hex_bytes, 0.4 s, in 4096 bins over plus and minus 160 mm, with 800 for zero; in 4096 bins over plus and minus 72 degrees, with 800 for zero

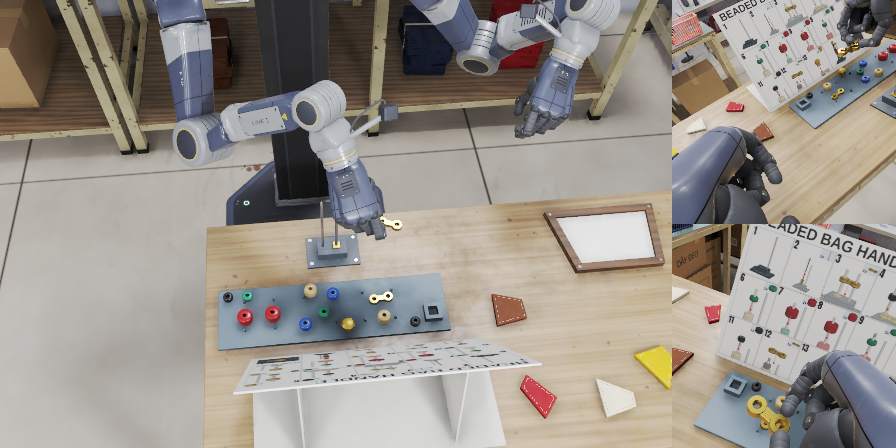R 78 930 617, 39 92 5, 10 1 -100, 6, tips 18 32 107, 19 60 109, 6 45 64, -10 43 57, -22 41 52. L 338 898 818, -34 94 5, 17 0 99, 17, tips 17 -24 107, 17 -69 107, 6 -43 74, -10 -41 66, -21 -40 59. Base. Camera 1101, 0 83 55, 100 0 0

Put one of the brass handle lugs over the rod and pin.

5BB60F5628A582D673FFF800800800800800800800800800800800800800800800800800800800800800D14800800800800800800800800800800800800800800800800800800
